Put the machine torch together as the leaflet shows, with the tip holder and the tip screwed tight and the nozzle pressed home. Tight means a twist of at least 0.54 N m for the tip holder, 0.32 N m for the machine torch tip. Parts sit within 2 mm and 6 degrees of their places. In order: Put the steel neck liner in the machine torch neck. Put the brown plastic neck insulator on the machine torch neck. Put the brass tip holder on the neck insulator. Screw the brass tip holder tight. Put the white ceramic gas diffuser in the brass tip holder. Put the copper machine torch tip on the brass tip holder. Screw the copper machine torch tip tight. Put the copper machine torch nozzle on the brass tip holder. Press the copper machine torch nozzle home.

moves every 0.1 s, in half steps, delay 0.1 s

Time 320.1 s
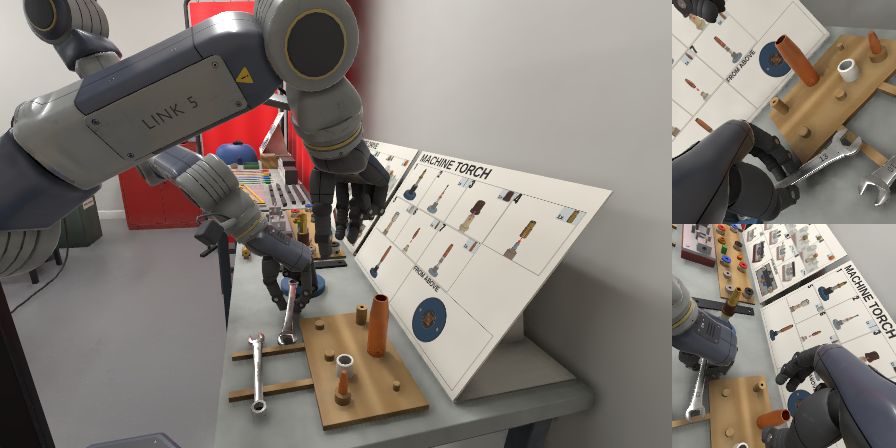C518 R500537344499600500543501590047t515516625i524578626m506578626r490540566l478539559e427522306 L481576366503600506400503497009t515466625i524441625m506442626r489457556l478458551e402525424

L496490500
L496486498
L496482498
L494478499
L490476503
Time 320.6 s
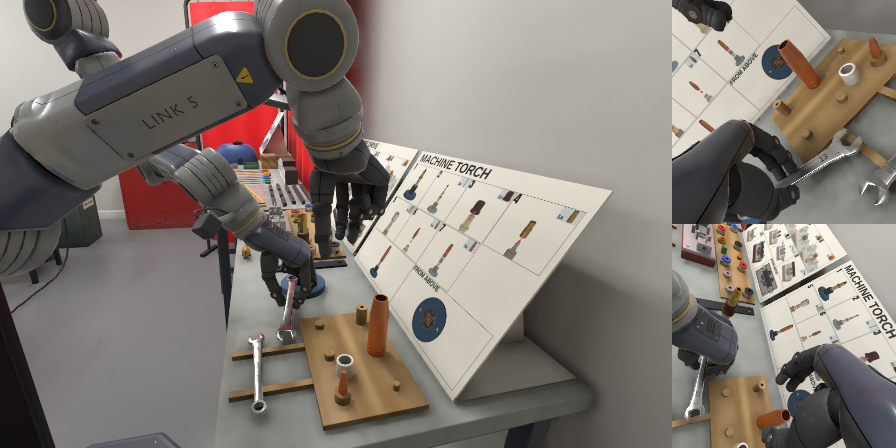C518 R500537344499600500543501590047t515516625i524578626m506578626r490540566l478539559e427522306 L481574365503600506400503497009t515466625i524441625m506442626r489457556l478458551e402525424

L487474508
L485472510
L485470510
L485468512
L484464514
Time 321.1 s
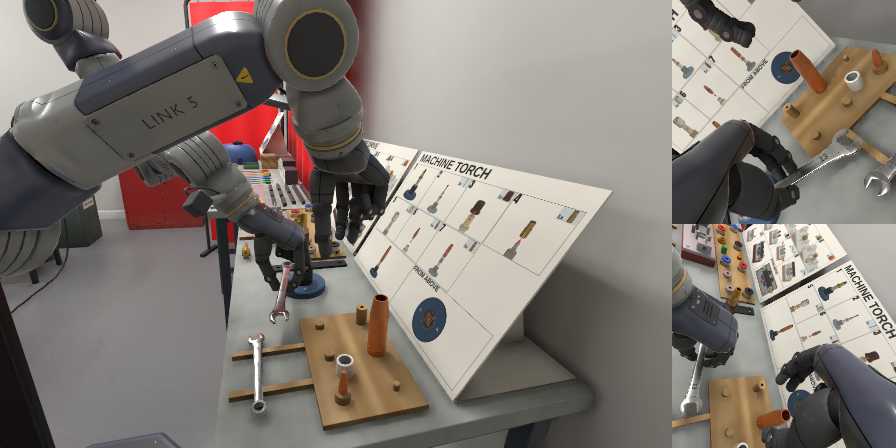C518 R500537344499600500543501590047t515516625i524578626m506578626r490540566l478539559e427522306 L478566367503600506400503497009t515466625i524441625m506442626r489457556l478458551e401526425

L482462514
L482462516
L486460518
L492456517
L494454519500502500500
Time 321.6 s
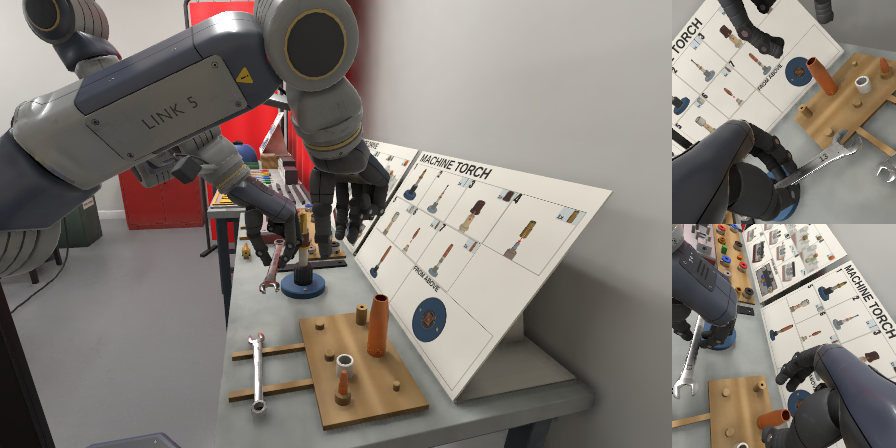C518 R500537344499600500543501590047t515516625i524578626m506578626r490540566l478539559e427522306 L474556370503600506400503497009t515466625i524441625m506442626r489457556l478458551e398527427

L496454521498504500500
L497454523498506500500
L495452523500508500500
L495450525500510500500
L497452529498510500500e510494517
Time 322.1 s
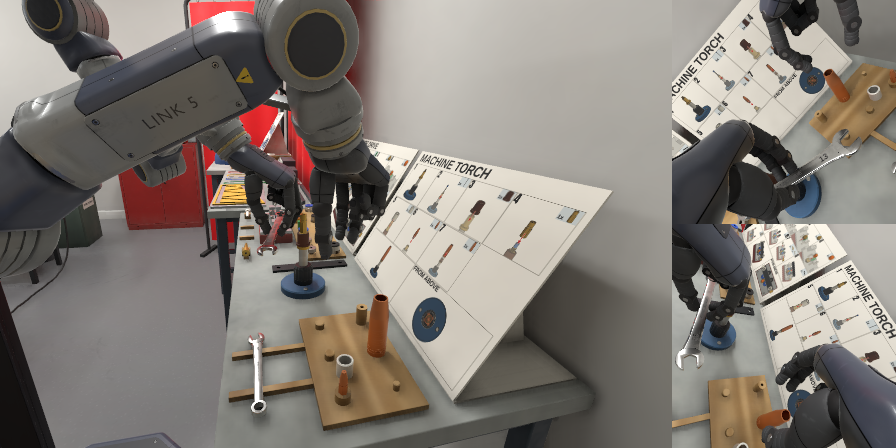C518 R500537344499600500543501590047t515516625i524578626m506578626r490540566l478539559e427522306 L473543376504600505400503501009t515466625i524441625m506442626r489457556l478458551e399526429

L502458536498510500500
L507466543498510500500
L514476549498510500500
L518486550498510500500
L520494550498510500500
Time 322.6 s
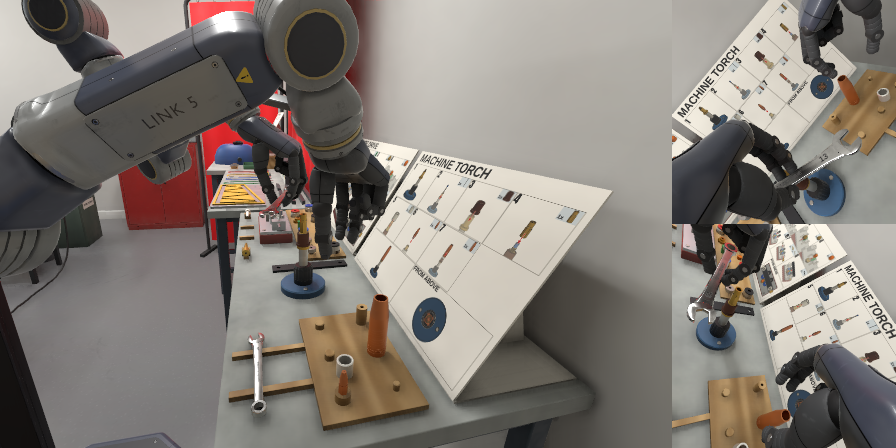C518 R500537344499600500543501590047t515516625i524578626m506578626r490540566l478539559e427522306 L475534386504600503401503511009t515466625i524441625m506442626r489457556l478458551e400526434

L520498548498510500500
L522500548498510500500
L522500548500510500500
L522500548500510500500
L520500548498508500500
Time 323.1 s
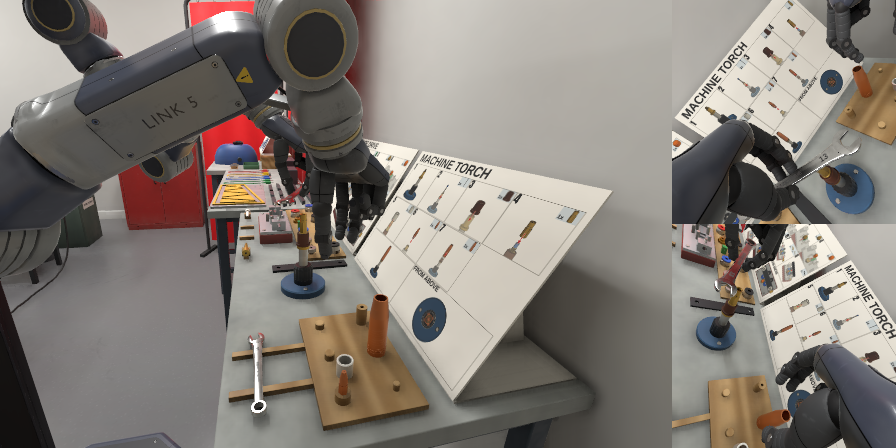C518 R500537344499600500543501590047t515516625i524578626m506578626r490540566l478539559e426522306 L481533399503600502402503521009t515466625i524441625m506442626r489457556l478458551e399525439

L520500546498508500500
L519498544498510498500
L519502542498508498500
L516510536498508500500
L511520529
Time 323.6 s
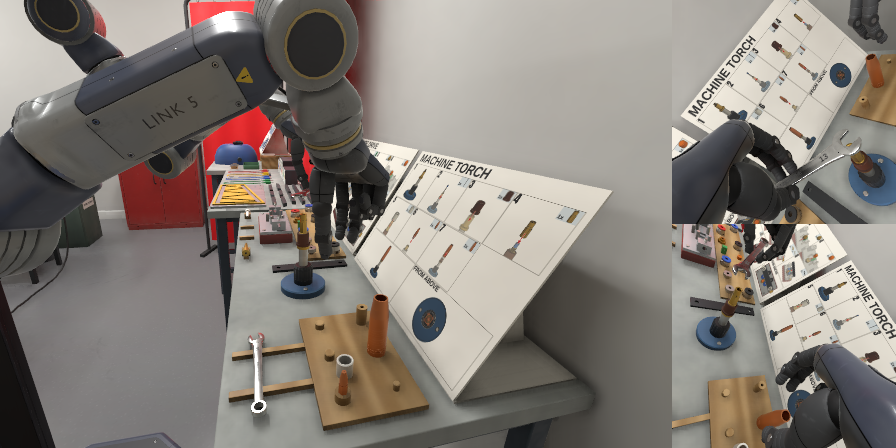C518 R500537344499600500543501590047t515516625i524578626m506578626r490540566l478539559e426522306 L488534411504600500404504529009t515466625i524441625m506442626r489457556l478458551e400524443

L508528519
L503532510
L499532506
L496528502
L496526500
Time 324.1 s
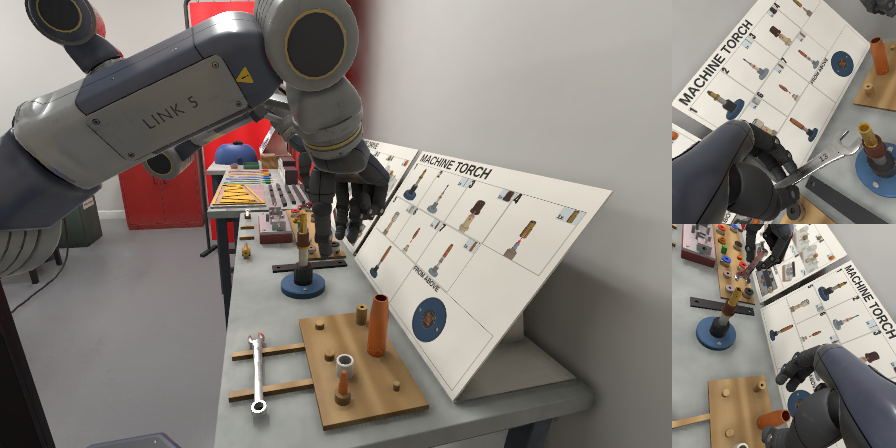C518 R500537344499600500543501590047t515516625i524578626m506578626r490540566l478539559e426522306 L490541416503600499405503531009t515466625i524441625m506442626r489457556l478458551e397525443

L496524500
L498520500
L498514500
L498512498
L498508498
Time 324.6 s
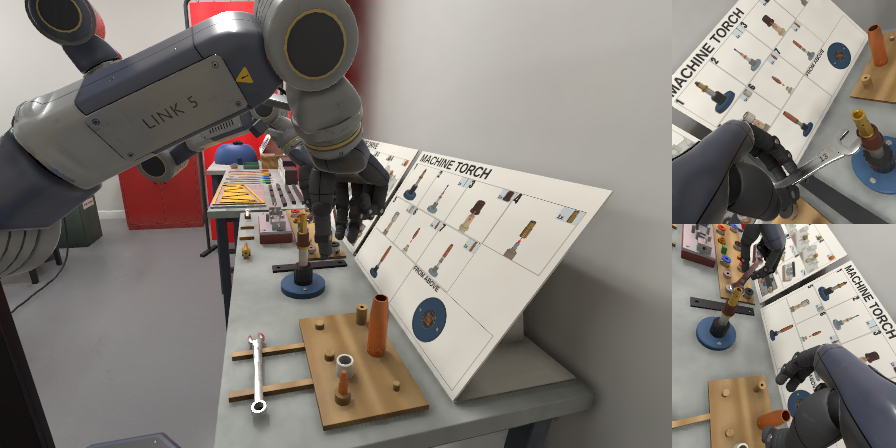C518 R500537344499600500543501590047t515516625i524578626m506578626r490540566l478539559e426522306 L490548416503600499405503531009t515466625i524441625m506442626r489457556l478458551e395527442

hold
L496500500
hold
hold
hold
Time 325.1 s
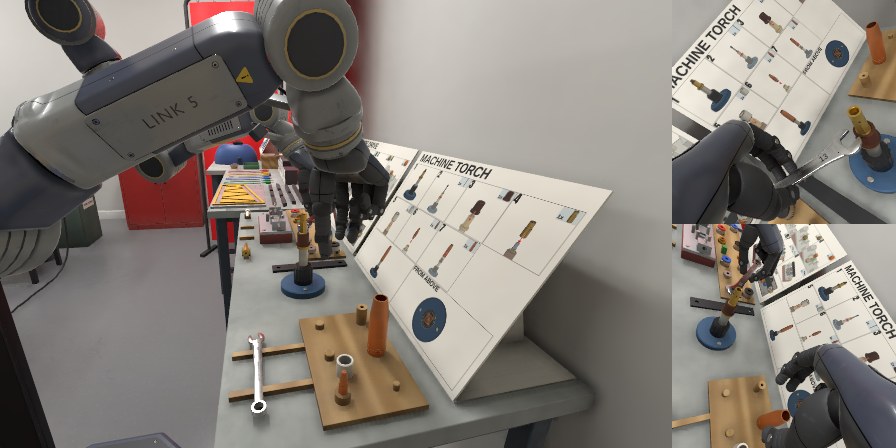C518 R500537344499600500543501590047t515516625i524578626m506578626r490540566l478539559e426522306 L490549416503600499405503531009t515466625i524441625m506442626r489457556l478458551e394527442

L500496500500502500500
hold
L500498498500504500500
L500498496
L500498496500504500500
L500500496500504500500
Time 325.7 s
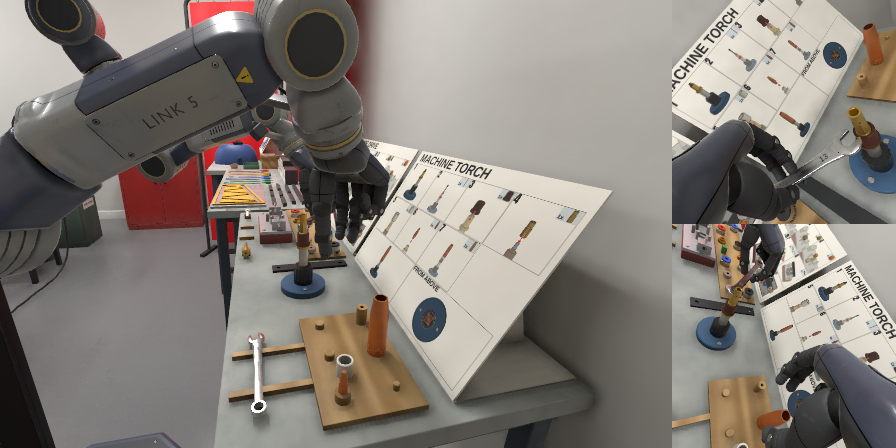C518 R500537344499600500543501590047t515516625i524578626m506578626r490540566l478539559e426522306 L490549415503600499406503533009t515466625i524441625m506442626r489457556l478458551e395527442

L500498498500504498500
hold
hold
L498498500
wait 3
L498498498
hold
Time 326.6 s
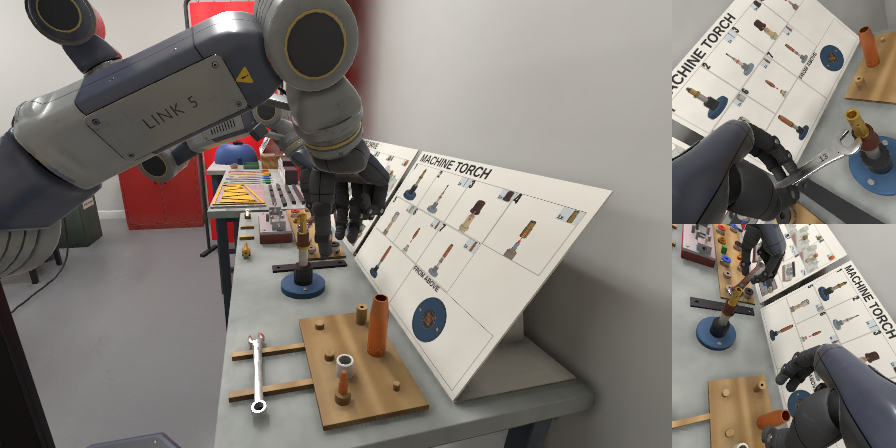C518 R500537344499600500543501590047t515516625i524578626m506578626r490540566l478539559e426522306 L491549415504600499407504536009t515466625i524441625m506442626r489457556l478458551e396526443

hold
L498500498t500488496m500504499
hold
hold
L496498498
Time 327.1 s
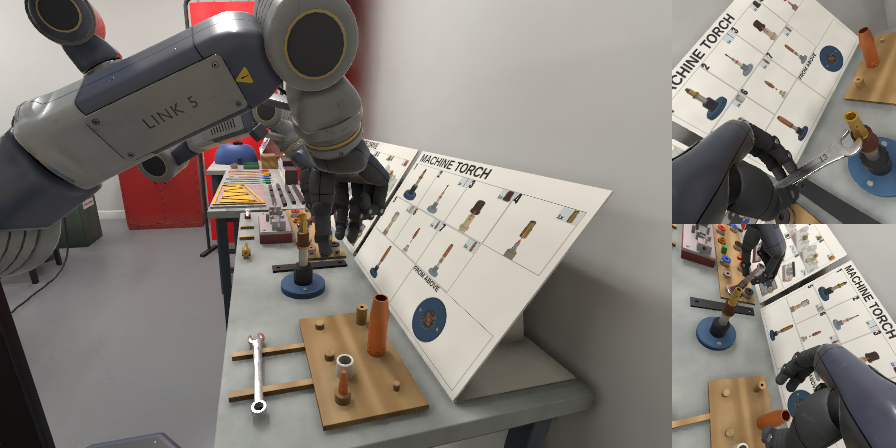C518 R500537344499600500543501590047t515516625i524578626m506578626r490540566l478539559e426522306 L491549414504600499407504536009t514465625i524441625m506441626r489457556l478458551e396526442

L496498497t501490496m500506497
hold
L498498498
L498498496
hold
